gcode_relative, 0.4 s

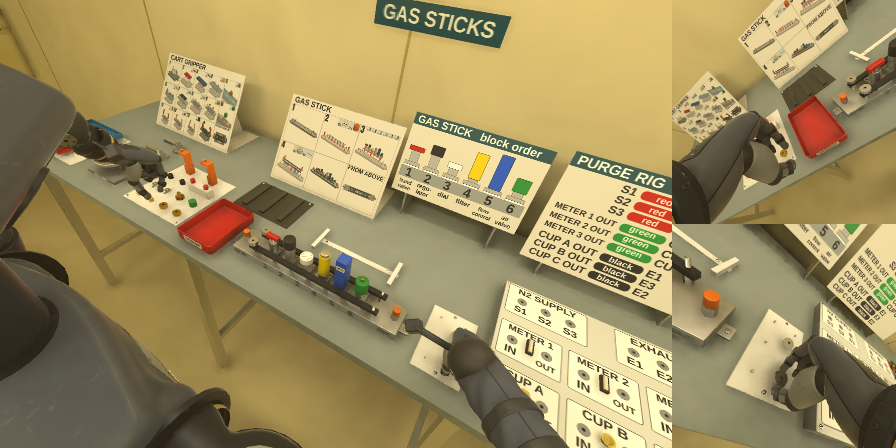R 491 -363 861, 0 0 -100, 100 -8 0, 12, tips 15 27 124, 15 66 125, 6 43 74, -10 40 66, -21 39 60. L 400 390 1034, 0 0 -100, -100 -1 0, 8, tips 15 -30 124, 15 -64 125, 6 -43 74, -10 -40 66, -22 -39 59. Base. Camera 67 -277 1520, 67 34 -66, 51 -85 8

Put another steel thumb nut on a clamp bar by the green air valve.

T1 G91 G1 X0.1 Y-0.1 Z1.8 A0.0 B0.0 C0.0 S0.0
T1 M100 (thumb) 4.1 30.7 -12.5
T1 M100 (index) 6.1 -30.4 -13.5
T1 M100 (middle) 0.6 0.0 -4.6
T1 M100 (ring) 0.6 -0.1 -4.5
T1 M100 (little) 0.7 1.6 -4.3
